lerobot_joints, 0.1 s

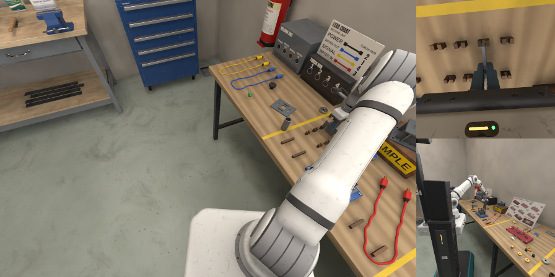R joints 37 51 79 0 50 -63, 578 -384 52, 0 -1 -100, 45 -89 1, 5. Torso joints 490. Base. Head 4 54. Camera -3 155 712, 59 4 -81, 6 -100 0
{"j1.pos": 36.5, "j2.pos": 51.0, "j3.pos": 78.6, "j4.pos": -0.2, "j5.pos": 50.0, "j6.pos": -63.2, "grip.pos": 4, "t1.pos": 490.1, "forward.pos": 0.0, "left.pos": 0.0, "turn_left.pos": 0.0, "pan.pos": 3.7, "tilt.pos": 53.9}

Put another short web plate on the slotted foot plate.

{"j1.pos": 36.6, "j2.pos": 49.1, "j3.pos": 78.9, "j4.pos": -0.3, "j5.pos": 51.6, "j6.pos": -63.2, "grip.pos": 0, "t1.pos": 490.2, "forward.pos": -0.1, "left.pos": 0.0, "turn_left.pos": 0.0, "pan.pos": 3.7, "tilt.pos": 53.9}
